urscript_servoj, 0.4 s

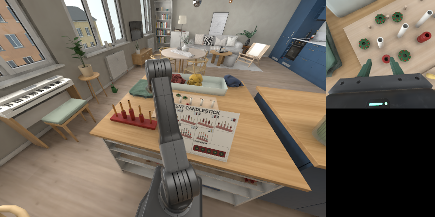R joints -29 54 68 -35 45 -105, 728 211 98, 46 -20 -86, -40 -92 0, 53. Torso joints 455. Base. Head 15 40. Camera -85 23 666, 74 19 -65, 25 -97 0
servoj([-0.5111, 0.9341, 1.1844, -0.6068, 0.7823, -1.8297])
rq_move(133)
set_torso([0.455])
set_base([0.000, 0.000, 0.0000])
set_head([0.2562, 0.7000])

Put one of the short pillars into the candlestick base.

servoj([-0.4728, 0.9529, 1.1892, -0.6156, 0.7578, -1.8267])
set_base([0.000, 0.000, -0.0001])
set_head([0.2532, 0.6995])
